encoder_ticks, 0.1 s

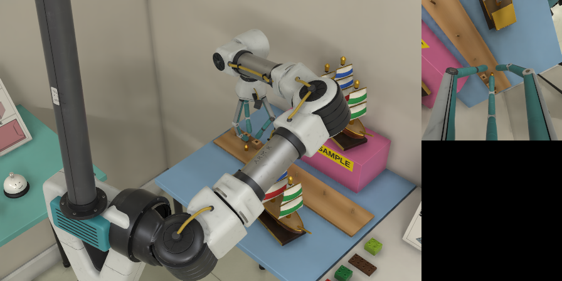R joints 118 20 -111 94 110 -77 -35, 624 -22 120, 1 0 -100, -22 97 0, 23, tips 0 -18 200, 15 9 200, -16 9 199. Torso joints 281. Base. Camera -501 -653 1230, 62 43 -66, 53 -84 -4
3391,2275,790,3118,3300,1173,1652,23,0,-18,200,15,9,200,-16,9,199,281,0,0,2048

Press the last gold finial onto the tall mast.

3325,2195,784,3002,3281,1188,1601,23,0,-18,200,15,9,200,-16,9,200,281,0,0,2048
